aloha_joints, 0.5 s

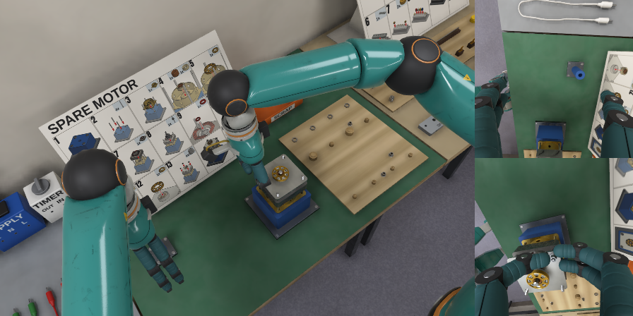R joints 134 36 -84 65 110 -99 83, 566 -20 128, -8 -5 -99, 90 -42 -5, 7, tips 0 -13 129, 12 8 129, -12 14 132. L joints 132 64 -82 74 -73 101 25, 596 225 172, -1 0 -100, 97 -25 -1, 126, tips 0 76 146, 12 -74 147, -12 -74 147. Torso joints 356. Base. Camera 277 262 778, 44 -36 -82, -75 -65 -11
[2.299, 1.115, -1.428, 1.283, -1.279, 1.763, 0.440, 1.00, 0.000, 0.076, 0.146, 0.012, -0.074, 0.147, -0.012, -0.074, 0.147, 2.341, 0.634, -1.472, 1.128, 1.927, -1.725, 1.442, 0.05, 0.000, -0.013, 0.129, 0.012, 0.008, 0.129, -0.012, 0.014, 0.132, 0.356, 0.000, 0.000, 0.000]

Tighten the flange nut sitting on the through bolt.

[2.298, 1.114, -1.428, 1.282, -1.279, 1.762, 0.440, 1.00, 0.000, 0.076, 0.146, 0.012, -0.074, 0.147, -0.012, -0.074, 0.147, 2.305, 0.633, -1.403, 1.147, 1.879, -1.764, 0.735, 0.07, 0.000, -0.013, 0.129, 0.012, 0.012, 0.131, -0.012, 0.013, 0.131, 0.356, 0.000, 0.000, 0.000]
